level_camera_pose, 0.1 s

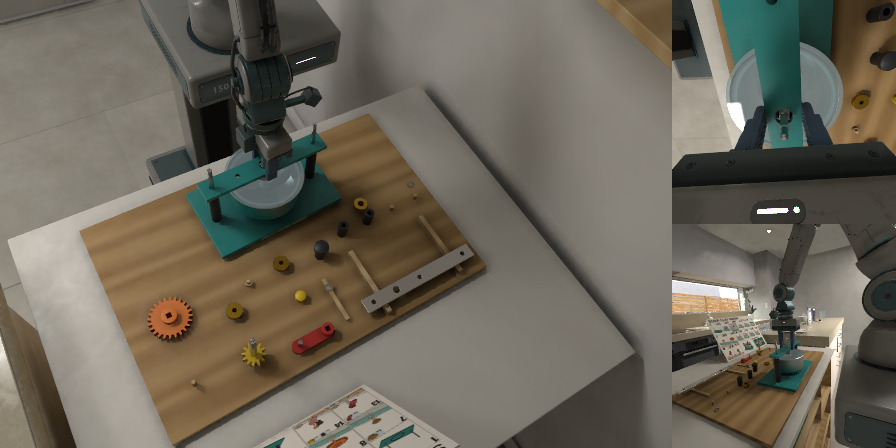R -44 818 582, 0 100 0, 54 0 -84, 40. Base. Camera 954, 9 87 49, 99 -11 0
R489705396500600500554500416040 B500500500

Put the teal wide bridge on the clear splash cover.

R489706396500600500554500416029
